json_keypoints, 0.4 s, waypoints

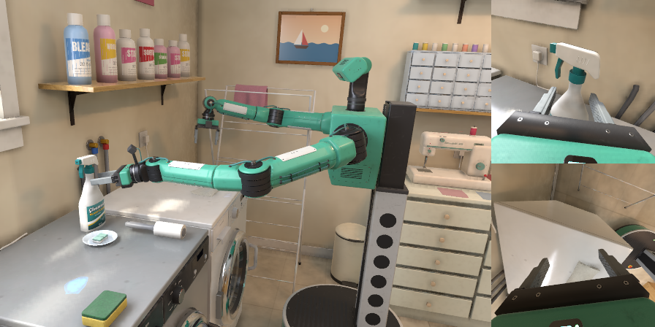R 791 -230 179, 3 17 -99, -88 -46 -11, 99. L 922 521 186, 94 30 -18, 30 -95 -2, 66. Camera 149 1584 603, 22 -94 -27, -97 -24 4
{"right": {"points": [787.0, -249.7, 297.0, 843.1, -202.3, 185.0, 738.5, -257.4, 172.4]}, "left": {"points": [809.1, 485.3, 207.4, 934.6, 480.1, 185.3, 908.8, 562.1, 187.1]}}

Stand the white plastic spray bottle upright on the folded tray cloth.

{"right": {"points": [787.1, -249.9, 296.7, 843.2, -202.3, 184.7, 738.6, -257.5, 172.1]}, "left": {"points": [843.0, 494.5, 206.5, 968.4, 489.5, 184.4, 942.6, 571.5, 186.3]}}
